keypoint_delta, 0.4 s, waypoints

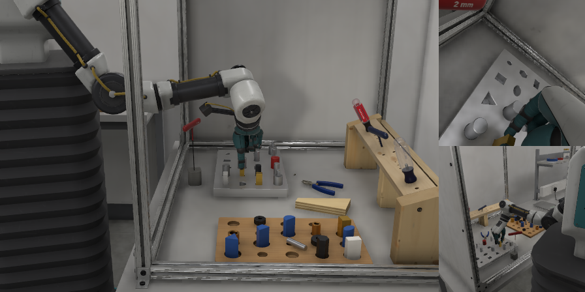R 56 475 1275, 0 100 -1, 5 0 100, 1, tips 15 35 124, 16 57 125, 7 45 62, -10 43 56, -22 42 51. Base. Camera 1315, 0 32 95, 100 1 0

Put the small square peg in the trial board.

R500510500501500505500500496t501512497i502489496m500500500r500500500l500500500 B500500500
